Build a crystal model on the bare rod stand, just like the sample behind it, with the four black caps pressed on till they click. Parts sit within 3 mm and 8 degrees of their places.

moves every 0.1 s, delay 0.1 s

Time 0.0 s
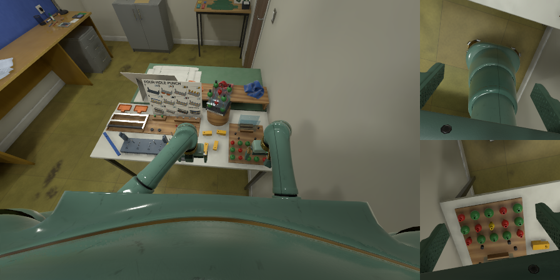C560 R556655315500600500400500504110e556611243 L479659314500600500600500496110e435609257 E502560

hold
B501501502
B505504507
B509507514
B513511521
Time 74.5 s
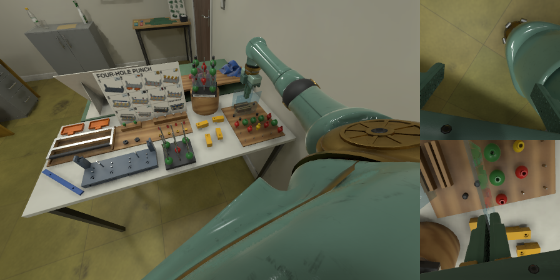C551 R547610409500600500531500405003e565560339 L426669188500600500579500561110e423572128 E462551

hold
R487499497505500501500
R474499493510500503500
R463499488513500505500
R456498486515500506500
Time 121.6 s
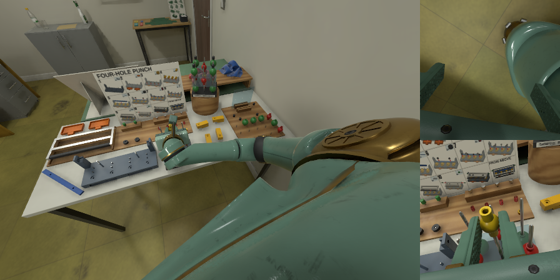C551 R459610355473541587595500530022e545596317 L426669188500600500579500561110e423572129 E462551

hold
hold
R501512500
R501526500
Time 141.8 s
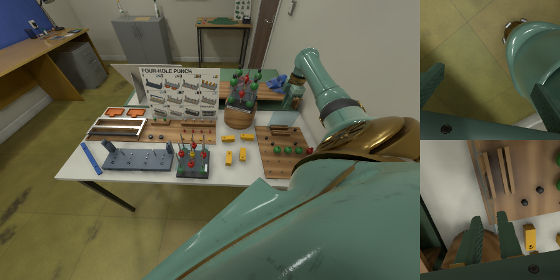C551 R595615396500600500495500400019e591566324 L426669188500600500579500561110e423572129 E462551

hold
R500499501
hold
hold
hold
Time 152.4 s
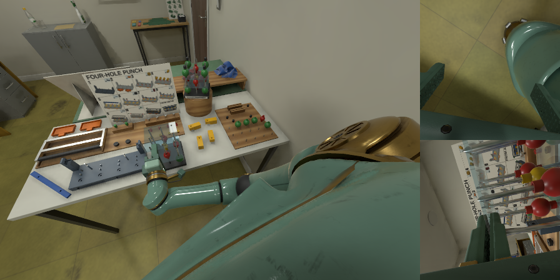C551 R443618337471500596500600500003e531610289 L426669188500600500579500561110e423572129 E462551

R500521500
R500517500
R500513500
R500508500
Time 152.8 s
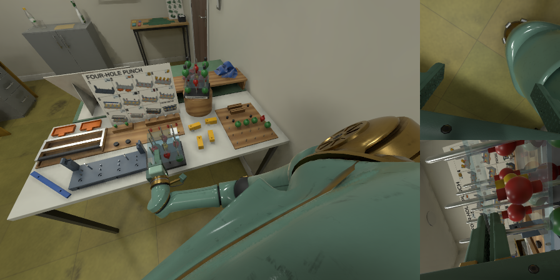C551 R443627337471499596500600500003e530610287 L426669188500600500579500561110e423572129 E462551

R500503499500500500515
R500501499500500500508
Re499499504
hold
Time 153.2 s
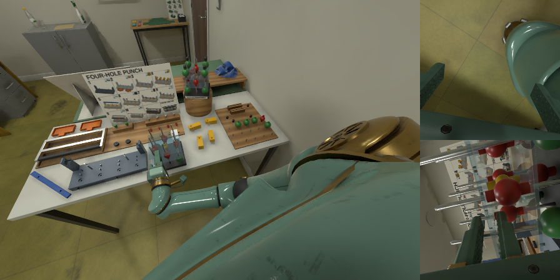C551 R443629336471500596500600500011e529610287 L426669188500600500579500561110e423572129 E462551

hold
hold
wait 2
R503499494
R505499486
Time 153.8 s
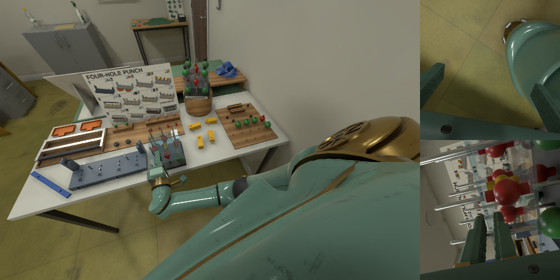C551 R443629336471500596500600500011e529610288 L426669188500600500579500561110e423572129 E462551

R506500481
R506500480
R505500483
R505497487500501500504
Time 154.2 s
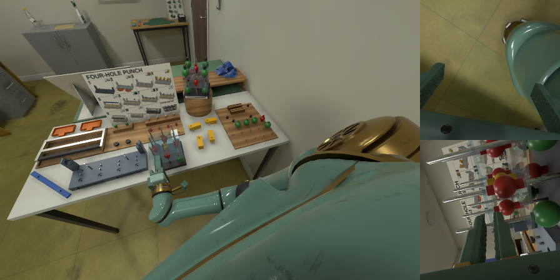C551 R446629329471500596500600500011e531611284 L426669188500600500579500561110e423572129 E462551

R508487495500501498500
R514478503500503496506
R528483510498506492500
R541493515497508487504
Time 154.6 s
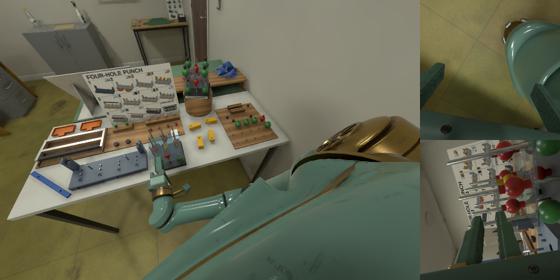C551 R449624327473501596503600500017e535612282 L426669188500600500579500561110e423572129 E462551

R547499517496509485500e530501504
R549502518495510484505e528500503
R549503519494510484500e527499501
R549503520494510485505e527498501
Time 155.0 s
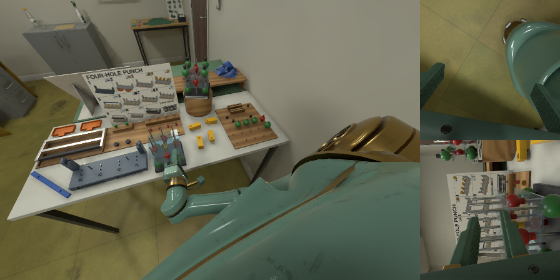C551 R468623333486512598523597492026e548613284 L426669188500600500579500561110e423572129 E462551

R549503521494509485500
R549504521492509485505
R550504523491509485500
R549503524491508485505
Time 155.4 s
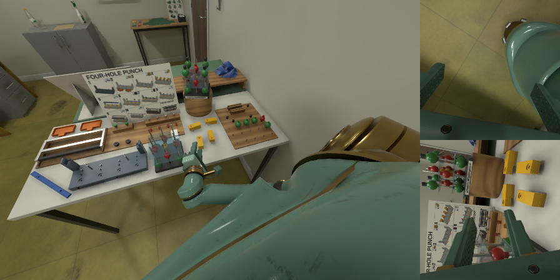C551 R489624342503523597542588478036e559612284 L426669188500600500579500561110e423572129 E462551

R548503526490507486500e523493509
R548504527489507487503e521492511
R548504529488507487500e519491511
R546503530488507487500e516490511
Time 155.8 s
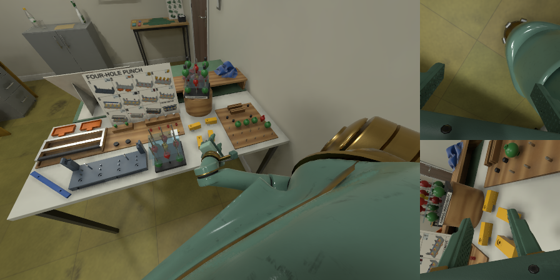C551 R510625353519535592556573460044e570608287 L426669188500600500579500561110e423572129 E462551

R544502531487506488500e514489513
R543502532486505489500e513489515
R542502534486505490500e512488518
R540503535486504491500
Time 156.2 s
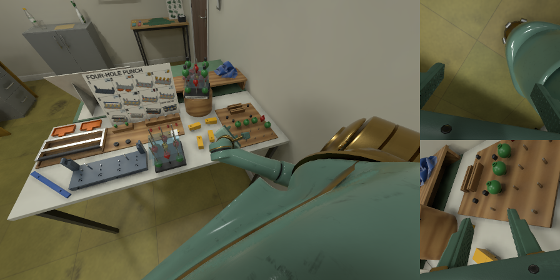C551 R529627366533548581563552443044e577604293 L426669188500600500579500561110e423572129 E462551

R538503536486504492500
R537502537486503493500
R535502539486502494500
R535502540485502495500
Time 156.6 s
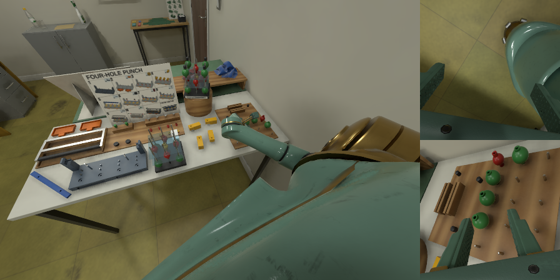C551 R546628382544558568565531431044e581598302 L426669188500600500579500561110e423572129 E462551

R534502540485502496500
R532502540486501497500
R530505539487500498500
R528508536488500499500
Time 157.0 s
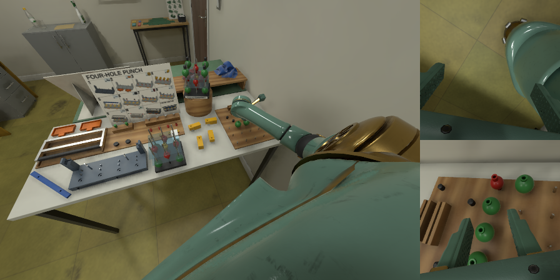C551 R561630399550569553565511424044e579589315 L426669188500600500579500561110e423572129 E462551

R518514523492500500500
R508516511497500500500
R502511503
hold
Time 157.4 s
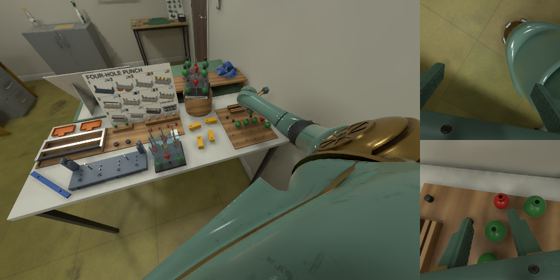C551 R570635410551575543564500423044e574584322 L426669187500600500579500561110e423572129 E462551

hold
hold
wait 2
R500500499
hold
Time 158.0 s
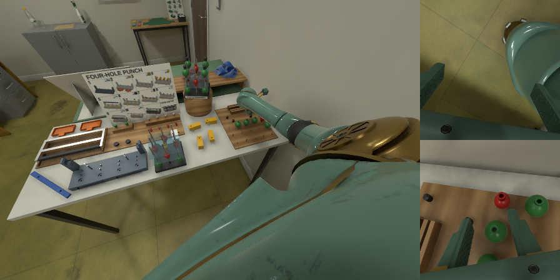C551 R570636410551574544564501423044e574585322 L426669188500600500579500561110e423572129 E462551

hold
hold
R501509500
R501519500
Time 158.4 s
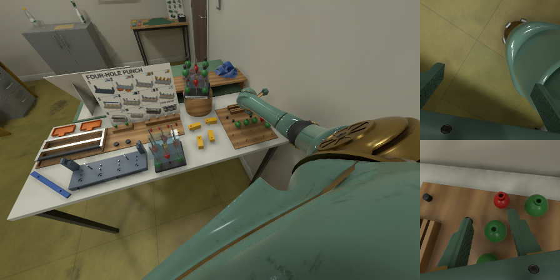C551 R570636410551574544564501423044e574585322 L426669188500600500579500561110e423572129 E462551

R500527500
R499530500
R500525499
R500516500
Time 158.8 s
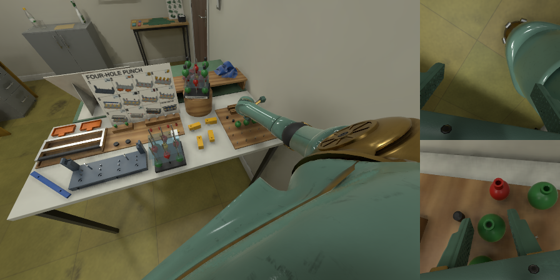C551 R570648410551574543564500423044e570587322 L426669188500600500579500561110e423572129 E462551

R500509500
R499504500
hold
hold
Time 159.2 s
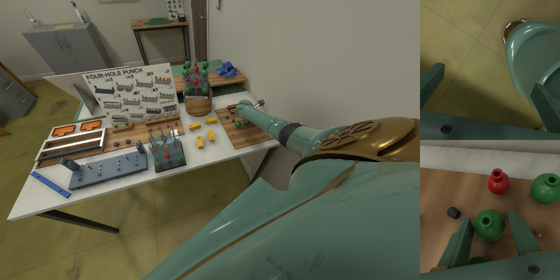C551 R570652410551574543564501423044e568587323 L426669188500600500579500561110e423572129 E462551

R501500500500500500483
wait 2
R500500499
hold
R500500500500500500490
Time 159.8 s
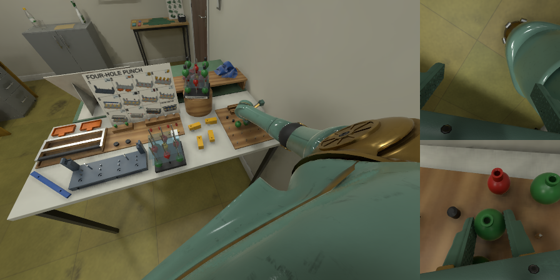C551 R570652410551574544564501423035e568587323 L426669188500600500579500561110e423572129 E462551

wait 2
R500485500
R499470500
R498458498
R495452496500499500500
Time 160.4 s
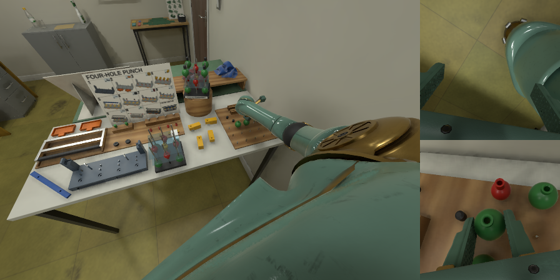C551 R569644410551574544565501424035e570587322 L426669188500600500579500561110e423572129 E462551

R484456491499496500500
R472464485499493499500
R463476479500491499500
R457486476500490500500
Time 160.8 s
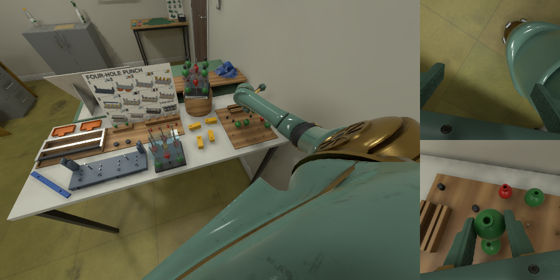C551 R560627405547574548570501429035e576585321 L426669188500600500579500561110e423572129 E462551

R455490474500490500500
R454491473500489500500
R453491472499489500500
R453490472499489500500
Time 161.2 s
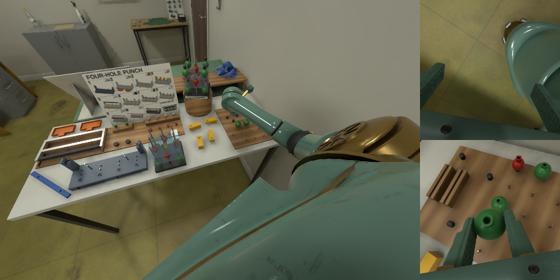C551 R541622394539574555581501441035e574590317 L426669188500600500579500561110e423572129 E462551

R452490473500489500500
R452491473500489500500
R452490473500489500500
R453490473500489500500
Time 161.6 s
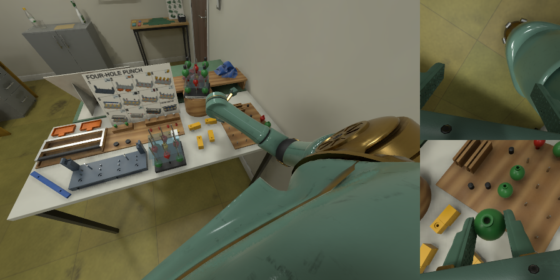C551 R521618382530574560589500455035e565596314 L426669188500600500579500561110e423572129 E462551

R453491473500489500500
R454492473500489500500
R454491474500489500500e473505495
R454490474500489500500
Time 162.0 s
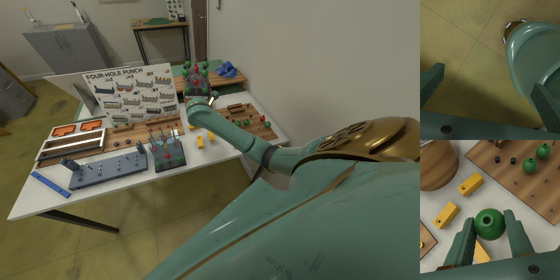C551 R500614371520574564596500470035e553601311 L426669188500600500579500561110e423572129 E462551

R454491473500489500500
R454492473500489500500
R454491472500488500500
R454491472500488501500
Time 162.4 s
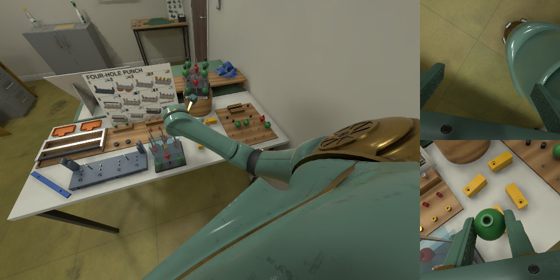C551 R480611359509574566599500487035e539603308 L426669188500600500579500561110e424572129 E462551

R453491472500489501500
R454491472500489500500
R454490472500489500500
R454490473500489501500e471490499
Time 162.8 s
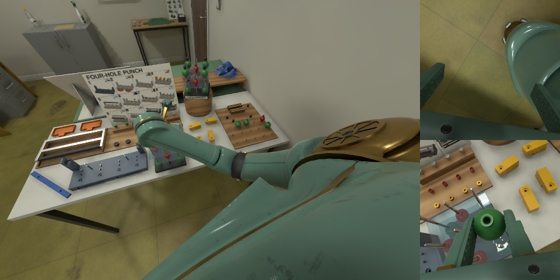C551 R460607347498574567600500503035e525602304 L426669188500600500579500561110e424572129 E462551

R455493474499489501500
R458498476499489500500
R471506483500492500500
R486513491500496501500
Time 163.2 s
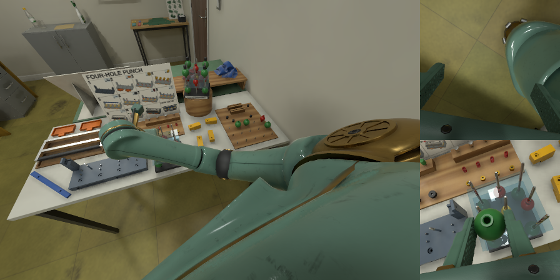C551 R441605337488574566598499519035e513597303 L426669188500600500579500561110e424572129 E462551

R496511497
hold
hold
hold
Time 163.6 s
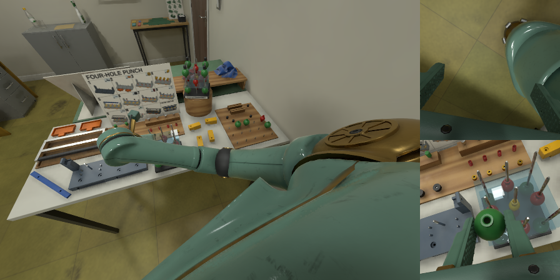C551 R439608335486574565598500521035e513596305 L426669188500600500579500561110e423572129 E462551

R501501500
R501503500
R500505499
R500505499
